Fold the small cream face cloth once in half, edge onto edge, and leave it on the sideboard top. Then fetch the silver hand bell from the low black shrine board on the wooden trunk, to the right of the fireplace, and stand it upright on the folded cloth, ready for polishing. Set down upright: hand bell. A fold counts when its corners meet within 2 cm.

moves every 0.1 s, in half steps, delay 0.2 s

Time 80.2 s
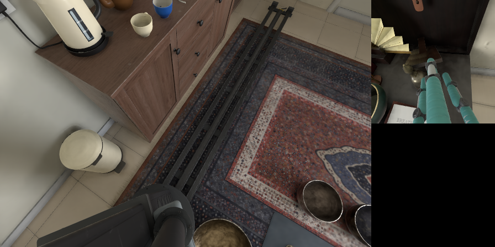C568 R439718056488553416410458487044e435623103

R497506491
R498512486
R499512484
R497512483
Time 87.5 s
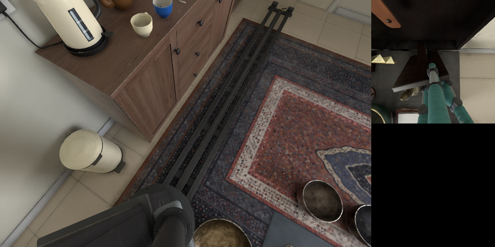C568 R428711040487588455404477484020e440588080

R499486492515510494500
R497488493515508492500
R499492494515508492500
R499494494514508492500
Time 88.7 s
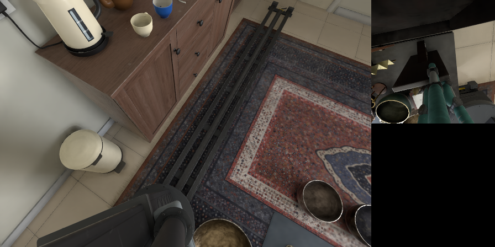C568 R428705036497600495400497499020e443587077

R500498500500500498500
R502498500500500500500
hold
hold
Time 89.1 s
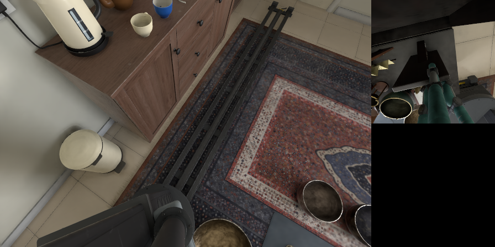C568 R428704035500600500400500501020e441591077

hold
R498500498
R498502498
R500504500
R502504500
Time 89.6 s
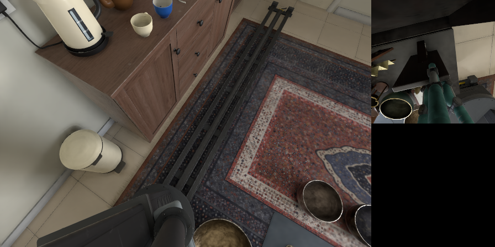C568 R428705035500600500400500502020e442591077

R502504500
R500504500
R498504500
R498502500
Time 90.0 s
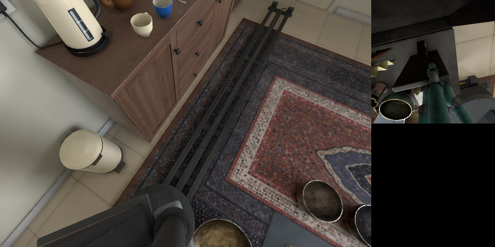C568 R428706035500600500400500502020e442593078

R500502500
R500504500
R500504498
R500504500
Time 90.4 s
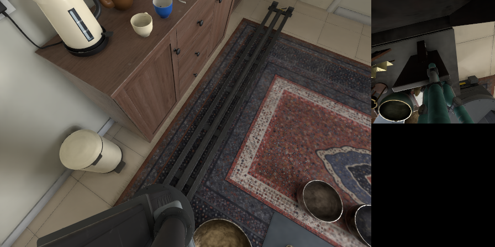C568 R428707035500600500400500502020e442594078

R500498500
hold
hold
hold
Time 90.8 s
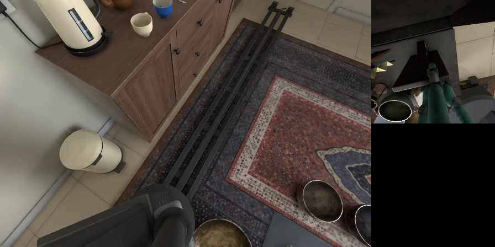C568 R428707035500600499400500502020e441594078

hold
hold
R500502500502500500526
hold
hold
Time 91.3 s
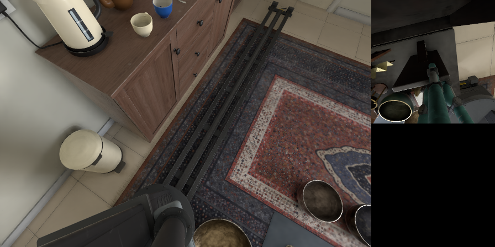C568 R428707035500600500400500502020e442594078

R502500500
hold
hold
hold
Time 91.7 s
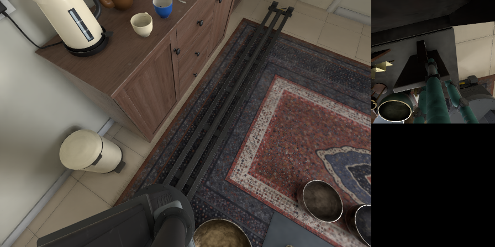C568 R428707035500600501400500502046e442595078

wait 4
R498484500500500500504
R498468500
R500454500
R504448503
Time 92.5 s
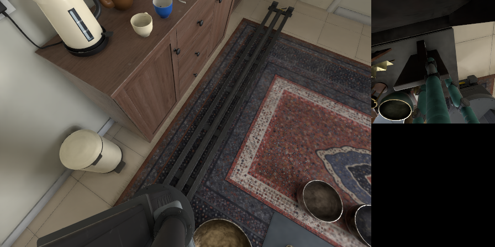C568 R428705035500600500400500502049e442594078

R508446503500498500500
R511450504500494500500
R521454506502488500500
R531464507502482498500
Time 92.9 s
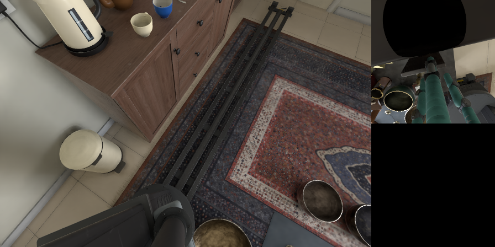C568 R429693036500600499400500500050e443581076

R543478511502480498500
R550492515502480500500
R554502515502480500500
R553508513500480500500
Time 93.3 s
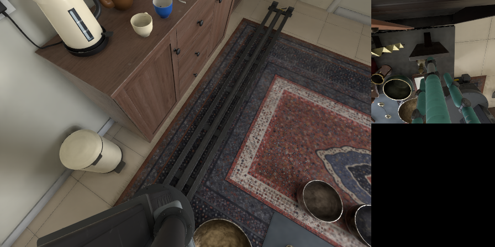C568 R437687038500600500401500487050e447571076

R551516513500480500500
R545522510502480500500
R535526508502482500500
R521524506500488500500
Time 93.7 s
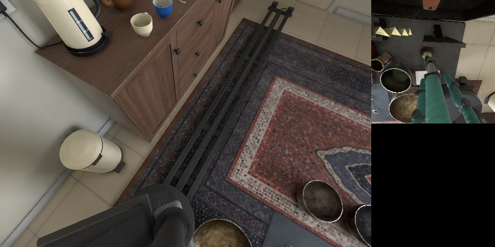C568 R448689041500600500404500472050e455568076

R510514502500494498500
hold
hold
hold
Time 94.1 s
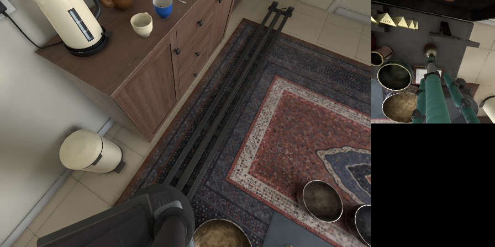C568 R452693042500600501407500464050e459571075

R500514502
R500534502
R500556500
R500574500
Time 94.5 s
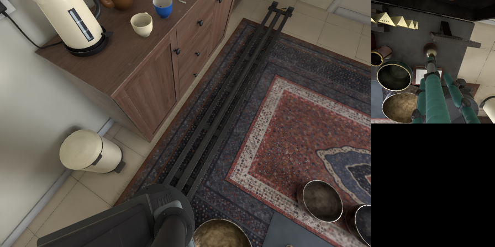C568 R452696042500600501407501464050e458573075

R502582502
R500580500
R500564500
R500546500
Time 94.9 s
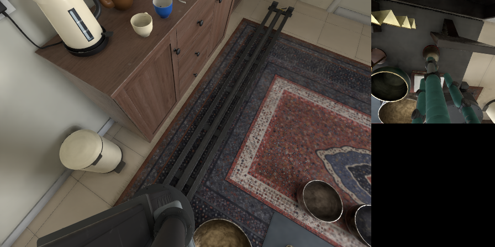C568 R452712042500600502407501464050e458588075

R500534498
R500528498
R500516500
hold
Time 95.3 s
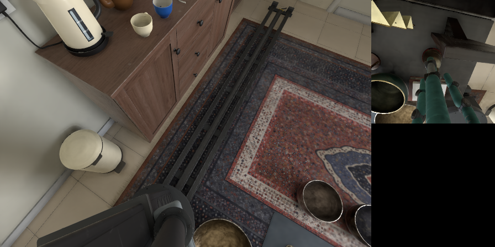C568 R452721042500600501407501464050e458601077

hold
hold
R497500504500500500460
R495498507500500500460
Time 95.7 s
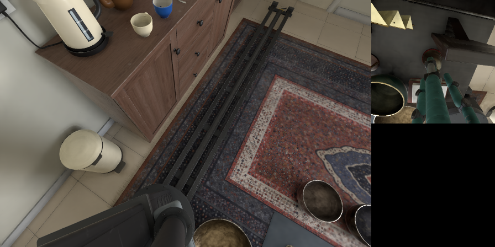C568 R452723042500600501407501464050e458603078

R497498506500500500460
R500498502500500500460
R500500500500500500466
hold
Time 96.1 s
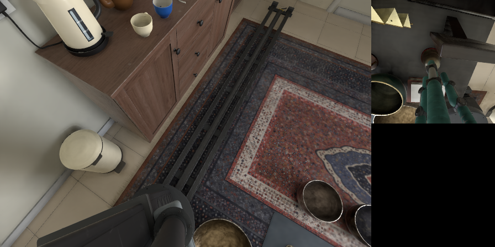C568 R452722043500600501407501464030e457602077

hold
hold
hold
hold
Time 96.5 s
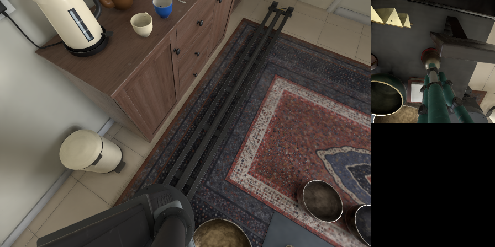C568 R451722043500600501407501464021e457601077

hold
hold
hold
hold
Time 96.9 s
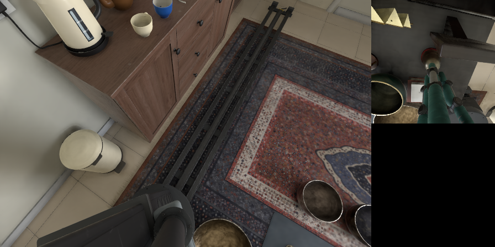C568 R451722043500600501407501464021e457601077

hold
hold
R500486500
R498468502
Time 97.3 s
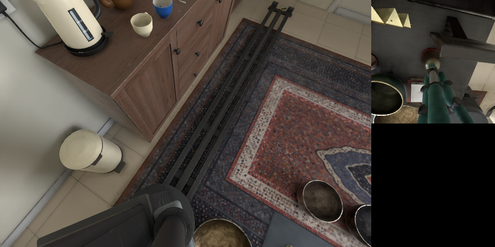C568 R451722043500600501407501464021e457601077

R499446504
R501428506
R501408506
R501396508
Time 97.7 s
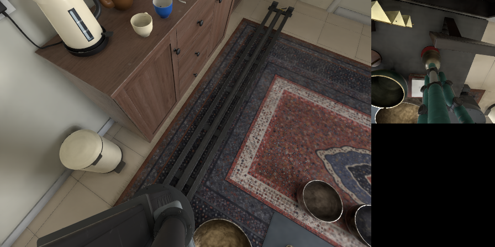C568 R451714044500600500407500464021e457593076

R501390520
R503394533502500500500
R503398539
R503398543
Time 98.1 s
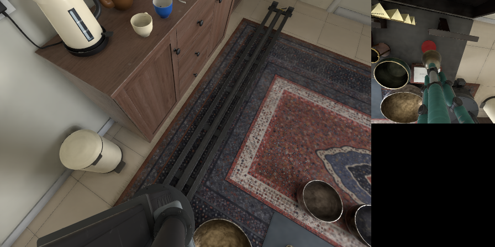C568 R451692047500600499407500464021e457570075

R502396545
R501400543
R501402541
R501404543
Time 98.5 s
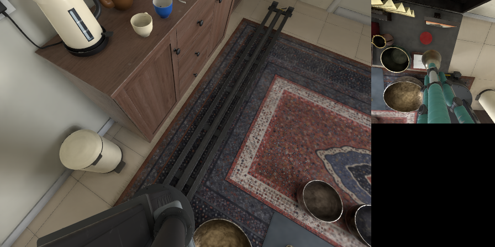C568 R452669056500600499407500464021e459546083

R502404545
R506402546
R507398540
R505394531
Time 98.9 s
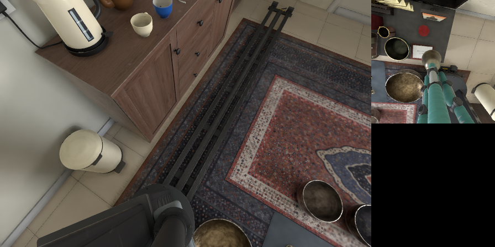C568 R452648066500600499407500464021e461527096

R504394525
R505396521e524462571
R501394516
R500392512
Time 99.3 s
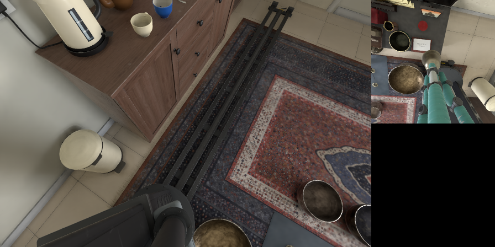C568 R453625073500600500407500464021e465514114

R496392511
R496390511
R498390512
R500392510
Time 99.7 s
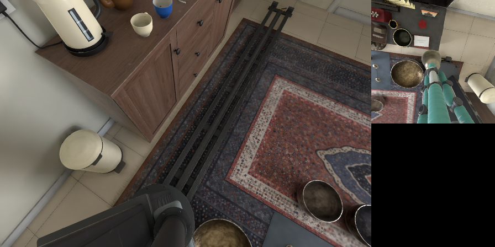C568 R453601076500600500407500464021e469508128

R503394507
R503398505
R503410507
R503428507
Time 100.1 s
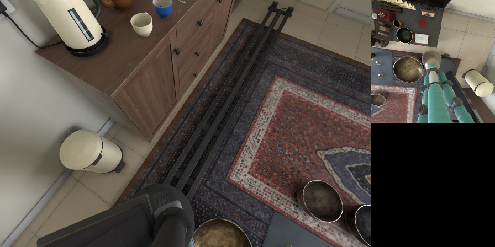C568 R453578078500600500407500464021e468506135

R503446505
R501464504
R500482502
hold
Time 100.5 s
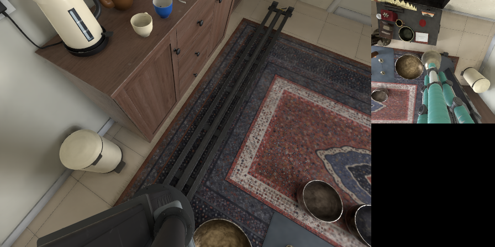C568 R454563080500600500407500464021e467506134

hold
hold
hold
hold
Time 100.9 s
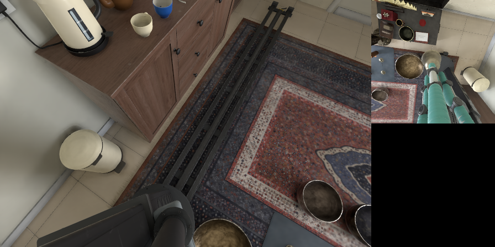C568 R454562080500600501407500464021e466506134

R500498500
hold
hold
hold
